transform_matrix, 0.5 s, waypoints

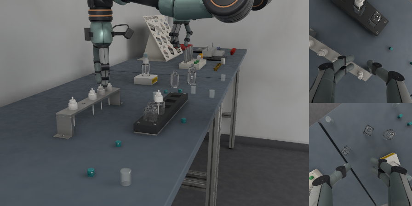R 557 -331 1013, 0 0 -100, 31 95 0, 45, tips 0 -32 145, 12 30 146, -12 30 147. L 512 324 983, -1 0 -100, -65 76 0, 29, tips 0 23 145, 12 -23 147, -12 -22 147. Base. Camera 20 1018 1164, 43 -86 -28, -90 -44 0
right matrix: -0.952 0.307 0.000 0.557 0.307 0.952 -0.003 -0.331 -0.001 -0.003 -1.000 1.013; gripper: 0.045; thumb: 0.000 -0.032 0.145; index: 0.012 0.030 0.146; middle: -0.012 0.030 0.147
left matrix: -0.758 -0.652 -0.009 0.512 -0.652 0.758 -0.003 0.324 0.009 0.004 -1.000 0.983; gripper: 0.029; thumb: 0.000 0.023 0.145; index: 0.012 -0.023 0.147; middle: -0.012 -0.022 0.147
base: 0.000 0.000 0.000

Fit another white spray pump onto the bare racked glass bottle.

right matrix: -0.952 0.307 -0.001 0.557 0.307 0.952 -0.004 -0.331 0.000 -0.004 -1.000 1.013
left matrix: -0.109 -0.994 -0.002 0.569 -0.994 0.109 0.001 0.382 -0.001 0.002 -1.000 0.971; thumb: 0.000 0.024 0.145; middle: -0.012 -0.023 0.147
